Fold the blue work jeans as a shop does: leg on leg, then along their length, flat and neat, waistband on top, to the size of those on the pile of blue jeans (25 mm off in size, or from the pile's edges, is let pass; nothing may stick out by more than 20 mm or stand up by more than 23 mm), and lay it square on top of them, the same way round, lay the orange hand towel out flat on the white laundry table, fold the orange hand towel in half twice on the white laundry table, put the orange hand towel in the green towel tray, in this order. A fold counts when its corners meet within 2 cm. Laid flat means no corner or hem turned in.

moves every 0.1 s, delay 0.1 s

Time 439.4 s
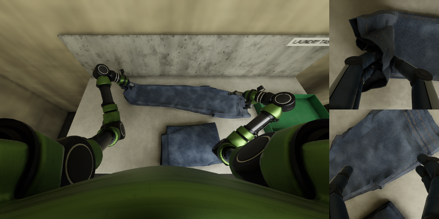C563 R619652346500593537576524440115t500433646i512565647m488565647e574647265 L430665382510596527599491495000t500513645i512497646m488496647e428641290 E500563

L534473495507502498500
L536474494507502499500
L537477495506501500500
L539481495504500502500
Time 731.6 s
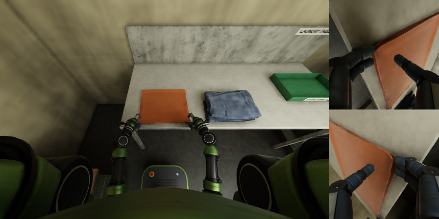C557 R544679342479577561525564428035t500474645i512525647m488525646e545647211 L450681341516576563521435573035t500527645i512475647m488475646e443646209 E500557

R504499492 L496499492
R503500495 L497500495
hold
hold
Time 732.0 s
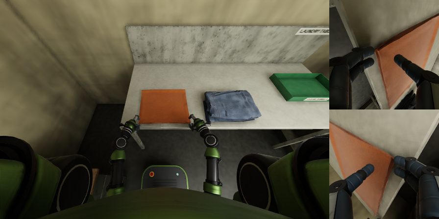C557 R545679340479576561525564428035t500474645i512525647m488525646e544646209 L449680339516576563521435573035t500527645i512475647m488475646e445645206 E500557

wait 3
R500499499
R500495499e500495500 L500495500e500496500
R500487500e500488500 L500487500e500488500
R500478500e500480500 L500478500e500480500
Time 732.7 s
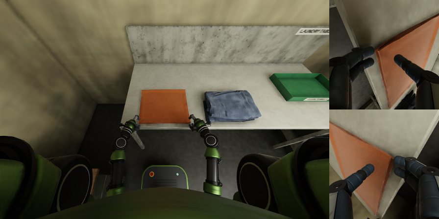C557 R545679340479577561525564428035t500474645i512525647m488525646e543646208 L449680339516576563521435573035t500527645i512475647m488475646e445645206 E500557

R500470500e501475500 L500470499e500475500
R500467500e500473500 L500467499e500473500
R499469500e500472500 L500469499e500472500
R500470500e500472500 L500470500e500472500
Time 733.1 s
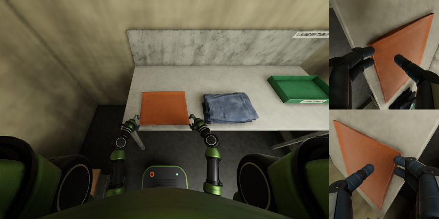C557 R545677340479577561525564428035t500474645i512525647m488525646e543647208 L448679339516576563521435573035t500527645i512475647m488475646e445646206 E500557

R500471499e500472500 L500472500e500472500
R500472499e500472500 L500472500e500473500
R500476499e500473500 L500476500e500473500
R500482500e500475500 L500482500e500475500
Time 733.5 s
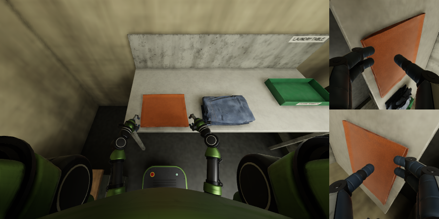C557 R545677340479577561525564428035t500474645i512525647m488525646e543647208 L448679339516576563521435573035t500527645i512475647m488475646e445646206 E500557

hold
R500496500
hold
hold
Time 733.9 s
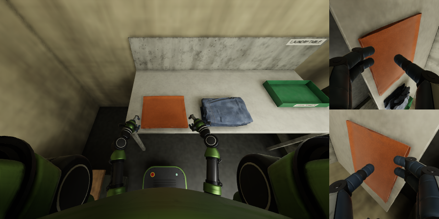C557 R545679340479577561525564428035t500474645i512525647m488525646e543646209 L448681339516576563521435573035t500527645i512475647m488475646e445645206 E500557

R498500502499499499500t500496500i500504500m500504500 L501499499500502501500t500503500i500496500m500496500
R496500505t500489500i500511500m500511500 L502499499499504502500t500511500i500489500m500489500
R494500509497498498500t500490500 L504500499499508503500t500510500
R492500512497497497500 L505500500498511504500
R489501516495495496500 L507501499498514506500
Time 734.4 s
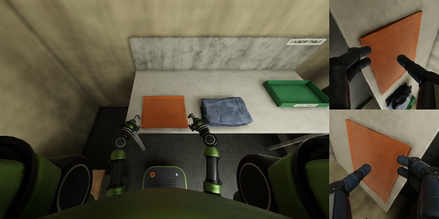C557 R544679341479578559526563427050t500466645i512533647m488533646e545647210 L449681339517577562524436573050t500534645i512467647m488467647e445645207 E500557

R486502519494494495500 L508501499497517507500
R485501521494493495500 L509502499497518508500
R484501522494493495500 L508502499497519509500
R484501522494493495500 L509502498497519509500
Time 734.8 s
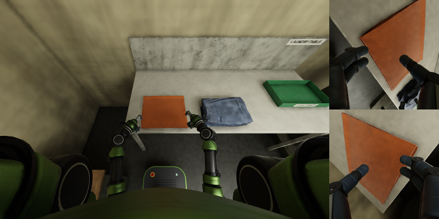C557 R540680347480582553534557425055t500463645i512536647m488536646e548650218 L452681338521580556541441569055t500537645i512465646m488464646e447647211 E500557

R485501522494494495500 L509502498497520509500
R485501522493494495500 L510502498496520508500
R485501522493493495500 L509502499496520508500
R484501522493493495500 L509501499496519508500
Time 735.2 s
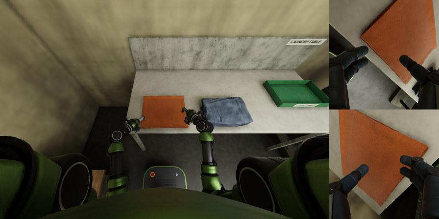C557 R535681354481587546542550424055t500463645i512536647m488536646e550652229 L454682337524584548561448559055t500537645i512464646m488464646e446649216 E500557

R484501522494493495500 L509501499497519508500
R484501522494493495500 L510501499497519508500
R484501522494493495500 L510501498497520508500
R484501521494493495500 L510500498497520509500
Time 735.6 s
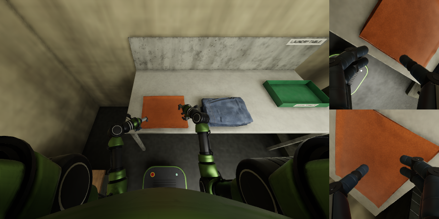C557 R530682361483591538551541424055t500463645i512536647m488536646e551653241 L457683337526588540577456546055t500537645i512464646m488464646e444651223 E500557

R485501521494494495500 L510500499497520509500
R484500521494494495500 L510501499496519509500
R484500522494493495500 L510502499496519508500
R483500522493493495500 L510502499496519508500
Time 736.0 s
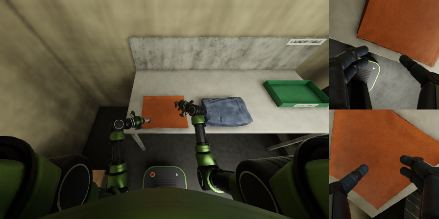C557 R525682368485594530558533426055t500463645i512536647m488536646e550653254 L460684337525592531590466529055t500537645i512464646m488464646e442652231 E500557

R484500522493493495500 L510501499497520508500
R484500521494493494500 L511501499497520508500
R483501520494493494500 L511501499497520509500
R483501520494493495500 L511501498497519509500
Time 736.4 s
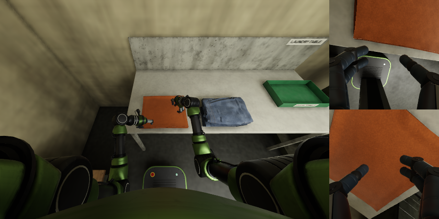C557 R520683376489597521566523429055t500463645i512536647m488536646e548651266 L463684336522595523597476509055t500537645i512464646m488464646e441653239 E500557

R484502521494494495500 L510501498497519509500
R484501521494494495500 L510501499497519508500
R484501522494494495500 L510502499496519508500
R483501522494493495500 L510502499496519508500
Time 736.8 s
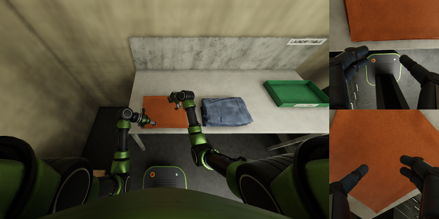C557 R515684383494599514572514432055t500463645i512536647m488536646e545647278 L466685336516597516598486489055t500537645i512464646m488464646e440654246 E500557

R483501521494493495500 L510501498496519508500
R485501519494494495500 L510501498497518508500
R488500516495495496500 L509501498498515507500
R491500513496496497500 L507500499498512505500
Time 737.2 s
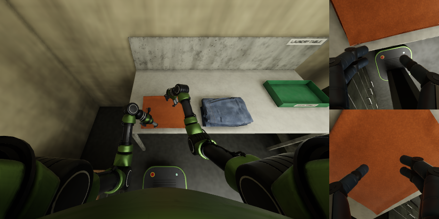C557 R510685390499600506578505437055t500463645i512536647m488536646e541641290 L469686335509599509595494468055t500537645i512464646m488464646e441653253 E500557

R493499510498497498500 L505500499498509504500
R496499506499498499500
hold
hold
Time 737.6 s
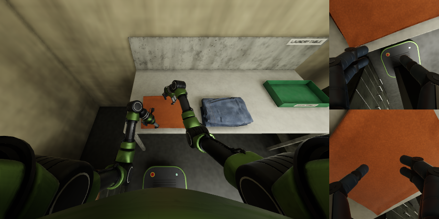C557 R507685394502600503580500440055t500463645i512536647m488536646e539636296 L471686335505600506590498457055t500537645i512464646m488464646e442653257 E500557

hold
B500500501
B503496507
B508488520
B514479535
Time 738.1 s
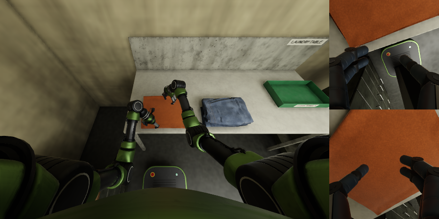C557 R507685394502600503580500441055t500463645i512536647m488536646e539636297 L471686336505600506590498457055t500537645i512464646m488464646e443653258 E500557

R503501501 B520472548
B525466559
L502500500 B529462567
B531459573
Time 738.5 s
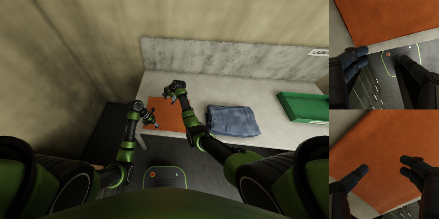C557 R507685395502600503580500440056t500463645i512536647m488536646e539636298 L472686336505600506590498457055t500537645i512464646m488464646e443653259 E500557

B532458575
B531458575
B530461571
B527465564
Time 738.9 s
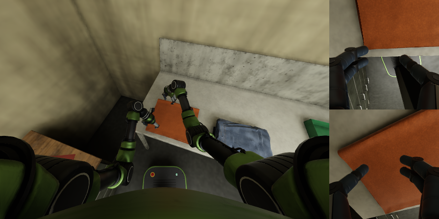C557 R507685394502600503580500441056t500463645i512536647m488536646e539636297 L471686336505600506590498457055t500537645i512464646m488464646e442653258 E500557

B522470554
B517476542
B511484528
B505492513
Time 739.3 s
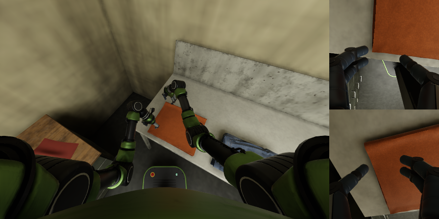C557 R506685394501600502580500441056t500463645i512536647m488536646e538636296 L471686335505600506590498457055t500537645i512464646m488464646e441653256 E500557

hold
hold
hold
hold
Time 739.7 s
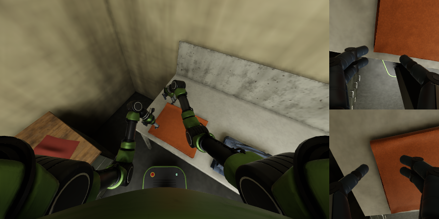C557 R507685394502600503580500441056t500463645i512536647m488536646e539636297 L471686335505600506590498457055t500537645i512464646m488464646e442653257 E500557

hold
hold
hold
hold
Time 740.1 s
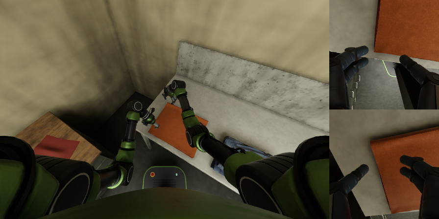C557 R507685394502600502580500440056t500463645i512536647m488536646e539636297 L471686335505600506590498457055t500537645i512464646m488464646e442653257 E500557

hold
hold
hold
R501502499 L501502499
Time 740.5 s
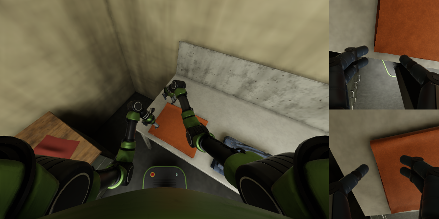C557 R507685394502600503580500440056t500463645i512536647m488536646e539636297 L471686335505600506590498457055t500537645i512464646m488464646e442653257 E500557

R501504499500499500500 L501505498
R502508499 L502509498499501500500
R502511499499498500500 L502513497
R503515499499498500500 L503517498499501500500
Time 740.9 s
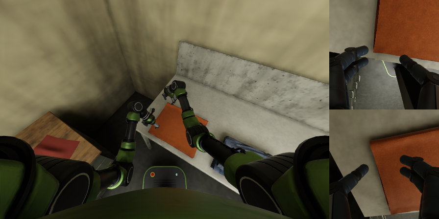C557 R507686394502600502581500441056t500463645i512536647m488536646e539636297 L471687335505600506590498457055t500537645i512464646m488464646e442653257 E500557

R503519500499497500500 L503520497499501500500
R504521500499497499500 L504522497499502500500
R504521500499497499500 L504522497499502500500
R504521500499497499500 L505523497499502500500
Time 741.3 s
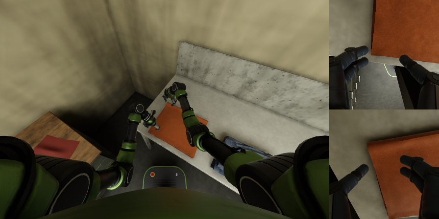C557 R508692394502600501582499443056t500463645i512536647m488536646e539635298 L472694335505600504590497456055t500537645i512464646m488464646e442653256 E500557

R503521499499497500500 L504522497
R503520500499497500500 L504521497499501500500
R503517499499497500500 L503518497499501500500
R502513499 L502514497
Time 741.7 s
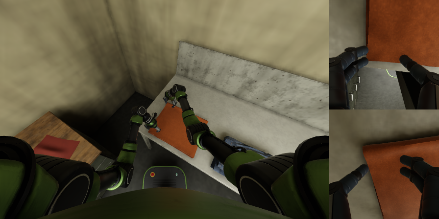C557 R509699394502600500584498446056t500463645i512536647m488536646e539634300 L474701334505600503589497454055t500537645i512464646m488464646e442653256 E500557

R502509499500498500500 L502510498
R501505499 L501506498
hold
hold
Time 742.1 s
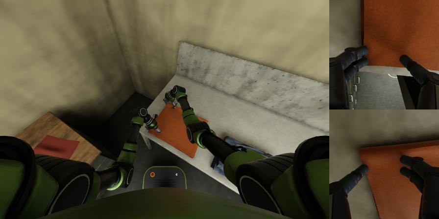C557 R510703394503600499586497448056t500463645i512536647m488536646e540633301 L474705333505600502588497453055t500537645i512464646m488464646e442653256 E500557

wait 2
R500500499 L500501499
R500502499 L500502499
R500503499 L500503499
R500503499 L501503499
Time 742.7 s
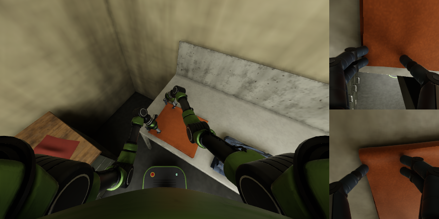C557 R510704395503600499586497448056t500463645i512536647m488536646e540633301 L474706333505600502588497453055t500537645i512464646m488464646e442653256 E500557

R500503499 L501503499
R501504499 L501503499
R501504499 L500503499
R501504499 L500503499
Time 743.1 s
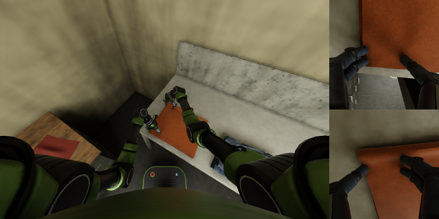C557 R510705395503600499586497448056t500463645i512536647m488536646e540633301 L474707333505600502588497453056t500537645i512464646m488464646e442653256 E500557

R500503499
R500504499
hold
L500502499t500501500
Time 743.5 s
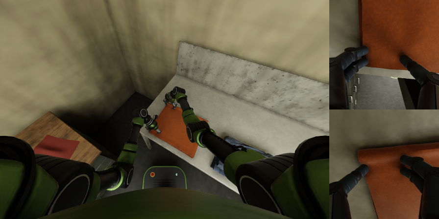C557 R510706395503600499586497448056t500463645i512536647m488536646e539632302 L474707334505600502588497453055t500537645i512464646m488464646e442653256 E500557

Rt500499500
R501502498t500502500i500497500m500497500 Lt500497500i500503500m500503500
R502502498t500506500i500495500m500495500 L502502499t500494499i500504500m500504500
R503502497t500513498i500490499m500490499 L503502498t500487498i500510499m500510499
R504502497t500521495i500484497m500484497 L504502497t500480495i500516497m500516497
R504502496t500522493i500483496m500482496 L504502497t500479494i500517496m500517496
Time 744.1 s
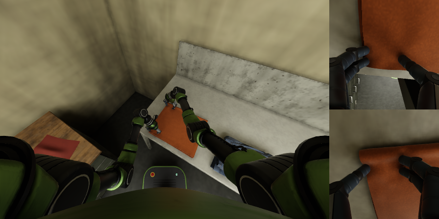C557 R510706395503600499586497448047t500468645i512532646m488533646e540633302 L475708334505600502588497453047t500532645i512468646m488467646e443653256 E500557

R504502496t500517495i500484497m500484497 L504502497t500482495i500516497m500516497
R503501496t500510498i500489498m500489498 L504501497
R503501497t500503501i500494500m500494500 L504500496t500496500i500507500m500506500
R504501497t500501502 L504501496t500499502m500503501
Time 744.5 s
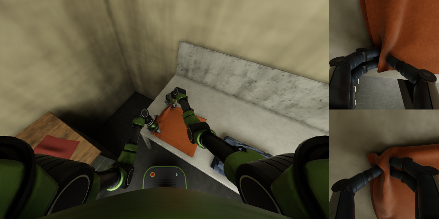C557 R511707394503600499586497448010t500489640i512516643m488516643e540634301 L476708333505600502588497453008t500510639i512485643m488485642e442653255 E500557

R504502497t500500502i500497501m500498501 L504501497t500501502i500502501
R504502496t500502500i500497500m500497500 L504502497t500499502i500502501m500502501
R504502496t500506498i500494499m500495499 L504502497t500497500i500504500m500504500
R505503496t500509497i500493498m500493498 L504502497t500494498i500506498m500506499
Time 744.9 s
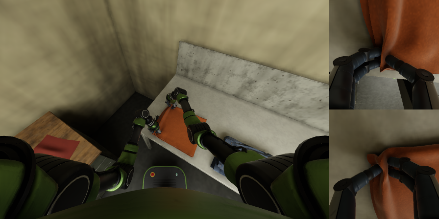C557 R512707393502600500586498448009t500487642i512514644m488514644e541634300 L477708332505600502588497453007t500511641i512487644m488487644e443653255 E500557

R505503496t500512495i500490497m500490497 L504502497t500490496i500510497m500510497
R505502496t500513495i500489496m500490497 L504502497t500489496i500510497m500510497
R504502496m500490497 L504502497t500489495i500511497m500510497
R504502496 L504502497t500488494i500511496m500511496
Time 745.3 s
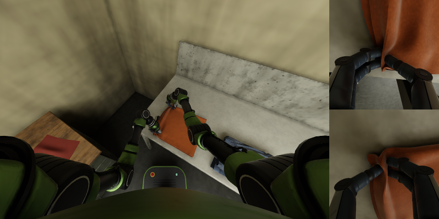C557 R513707393502600500586498448005t500489642i512512644m488511644e541635299 L478708332505600502588497453003t500509642i512489644m488489644e443653255 E500557

R504503496i500489496m500490496 L504502497
R505503496t500513494 L504502496i500511496
hold
hold
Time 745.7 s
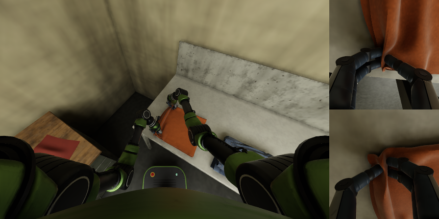C557 R514707392502600500586498448005t500490642i512512644m488511644e542636298 L479708331505600502588497453002t500509642i512489644m488489644e443653255 E500557

hold
L500503499
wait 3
L500502499t500489496i500509497m500509497
L498502500t500498499i500502499m500502499
L497502500t500510503i500492502m500492502
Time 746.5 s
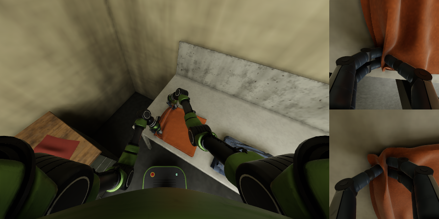C557 R515707392502600500586498448005t500490642i512512644m488511644e542636298 L480708331505600502588497453002t500509642i512490644m488489644e443653255 E500557

L496503501t500514503i500489502m500489502
L496503501t500517504i500486503m500486503
L495503501t500516503i500486502m500485503
L495503501t500515502i500484502m500484503
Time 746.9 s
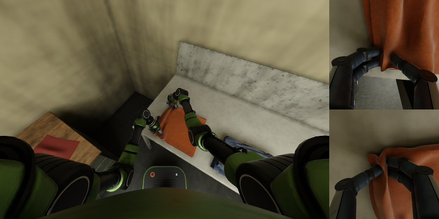C557 R515707392502600500586498448005t500490642i512512644m488511644e542636298 L479708332505600502588497453022t500521645i512482645m488483645e443653255 E500557

L495503501t500512500i500485501m500484502
L495504501t500512500i500483501m500482502
L495504501i500485501m500483502
L494504502t500511500i500484501m500482501
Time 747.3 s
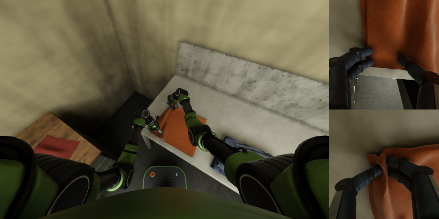C557 R515707392502600500586498448005t500490642i512512644m488511644e542636299 L477708333505600502588497453043t500532645i512471646m488473646e443653255 E500557

L494504502i500485501m500481501
L495503502t500513500i500488500m500479501
L495502501i500502500m500478501
L495502501t500514500m500474501
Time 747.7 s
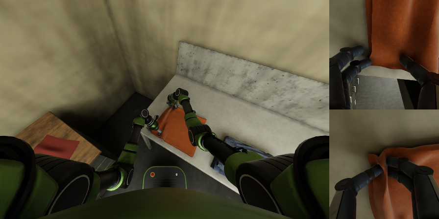C557 R515707392502600499586498448005t500490642i512512644m488511644e542636298 L476708333505600502588497453062t500539645i512456647m488465646e443653256 E500557

L496501501m500496500
L497501501t500505500i500503500m500509500
L498501501500501501500t500501500m500513500
Lt500498501m500511500
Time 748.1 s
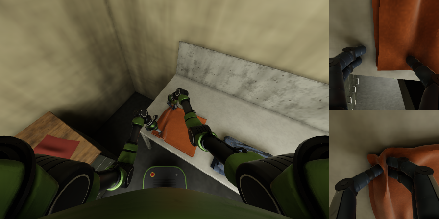C557 R515707392503600499586498448005t500490642i512512644m488511644e542636298 L475708334505600502588496453073t500548645i512461647m488455647e443653256 E500557

Lt500496501m500508500
Lt500494501m500503500
Lt500492500m500501500
Lt500492500m500499500
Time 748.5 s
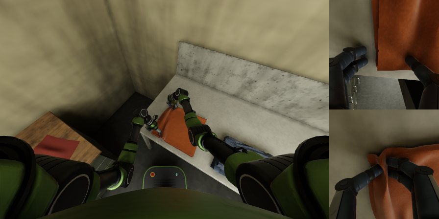C557 R515707392502600499586498448005t500490642i512512644m488511644e542636298 L474708334505600501588496453067t500546646i512461647m488463647e442653257 E500557

Lt500492500
Lt500494500
Lt500495500
hold
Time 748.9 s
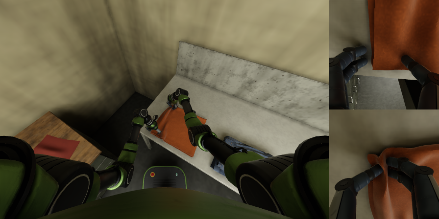C557 R515707392502600499586498448005t500490642i512512644m488511644e542636298 L474708334505600501588496453060t500539645i512461647m488463647e443653257 E500557

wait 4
L499502499t500499501
L499503499
Lt500500501
hold
hold
hold
Lt500498500i500501500m500501500
L501503499i500502500
L502503498t500493499i500505500m500505500
L503503498t500496500i500505500
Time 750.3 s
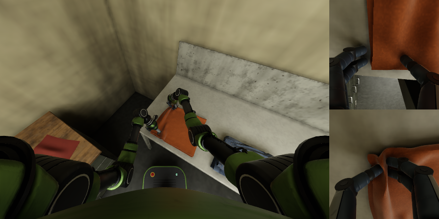C557 R515707392502600499586498448005t500490642i512512644m488511644e542636298 L474708334505600501588496453058t500537646i512462647m488463647e442653257 E500557

L503503498t500499500i500501500m500501500
L503503497t500491499i500507499m500507499
L504503497t500483496i500513497m500513497
L504503497t500478494i500518496m500518496
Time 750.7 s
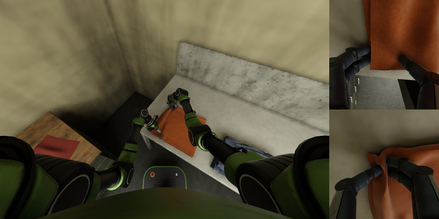C557 R515707392502600500586498448005t500490642i512512644m488511644e542636298 L475709333505600501588496453050t500533645i512466647m488466646e443653256 E500557

L504503497t500480494i500516496m500516496
L504502497t500485496i500513498m500513498
L504501497i500509499m500509499
L504502497t500493499i500508499m500508499
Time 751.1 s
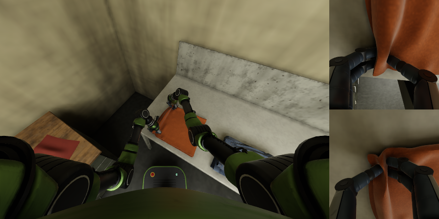C557 R515707392502600499586498448005t500490642i512512644m488511644e542636298 L477709332505600501588497453011t500511639i512484643m488484643e443653256 E500557

L504502497t500494500m500507499
L505503497t500492498i500508498m500508498
L505503497i500509498m500509498
L504503497t500491497i500511497m500511497
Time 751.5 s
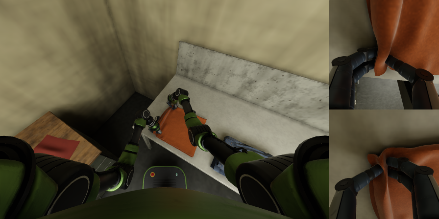C557 R515707392503600499586498448005t500490642i512512644m488511644e542636298 L478709332504600502588497453006t500509640i512485644m488486644e443653255 E500557

L503503497
Lt500490497i500511497
Lt500490496i500512496m500511496
Lt500489496m500512496
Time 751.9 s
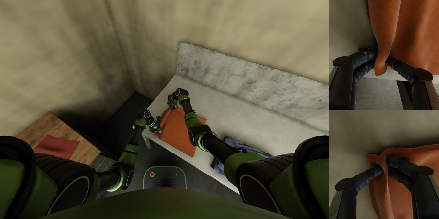C557 R515707392503600499586498448005t500490642i512512644m488511644e542636298 L479709331505600502588497453005t500508641i512486644m488486644e443653255 E500557

hold
hold
L500503499t500489495i500513496
hold
hold
Lm500513496
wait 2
R501500498 L501500498
R502497498 L502497498501500500500
R503493497500500501500 L503493497t500488495i500513495m500513495
R504488497500500502500 L504488496502500501500
